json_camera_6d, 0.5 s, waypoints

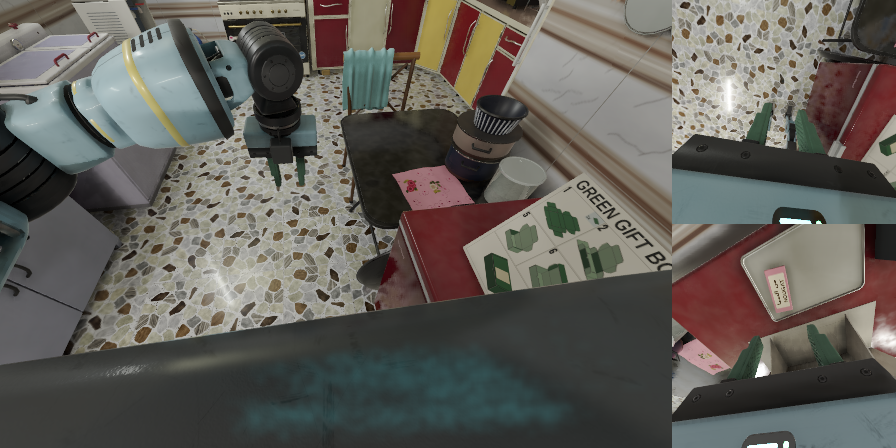R 681 65 460, -14 58 80, -5 80 -59, 63. L -90 -89 494, -3 56 83, 100 -6 7, 34. Base. Head -8 52. Camera 607, 0 -61 -79
{"right": {"position": [0.681, 0.065, 0.460], "rotation": [0.989, 0.125, 0.085, -0.051, 0.804, -0.592], "gripper": 0.063}, "left": {"position": [-0.090, -0.089, 0.494], "rotation": [-0.086, -0.825, 0.559, 0.996, -0.056, 0.071], "gripper": 0.034}, "base": [0.000, 0.000, 0.000], "head": [-0.142, 0.909]}

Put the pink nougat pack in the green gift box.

{"right": {"position": [0.695, 0.161, 0.587], "rotation": [0.989, 0.123, 0.080, -0.053, 0.807, -0.589], "gripper": 0.063}, "left": {"position": [-0.090, -0.089, 0.494], "rotation": [-0.086, -0.825, 0.559, 0.996, -0.056, 0.071], "gripper": 0.034}, "base": [0.000, 0.000, 0.000], "head": [-0.142, 0.908]}
